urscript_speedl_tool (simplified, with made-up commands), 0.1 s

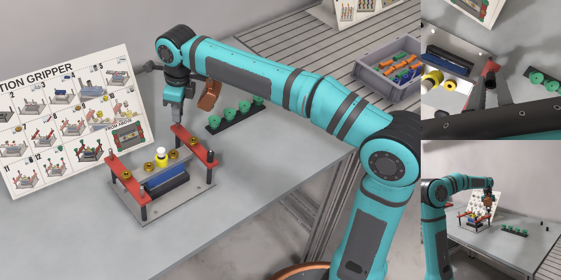R -50 882 954, 0 100 0, 22 0 97, 18. Base. Camera 1031, 3 72 70, 100 -4 0

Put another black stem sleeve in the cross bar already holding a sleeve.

speedl(in_tool([0.001, 0.001, 0.054, 0.00, 0.00, 0.00]), a=5)
rq_move(225)
set_base([0.000, 0.000, 0.00])
